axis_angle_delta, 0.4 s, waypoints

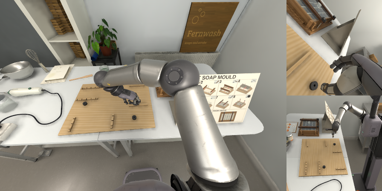R 451 24 139, 0 -1 -100, -12 -99 1, 38, tips 13 14 104, 20 64 105, 5 65 105, -8 34 55. Base. Head -6 49. Camera 129 -8 562, 66 -6 -75, -10 -100 0

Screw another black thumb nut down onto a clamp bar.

position: -3.1 -1.2 -6.0; rotation: 0.02 0.07 1.00 6.0; gripper: 3.9; thumb: 0.0 0.0 0.0; index: 0.0 0.0 0.0; middle: 0.1 0.0 0.0; ring: 0.0 0.0 -0.1
base: 0.0 0.1 0.0
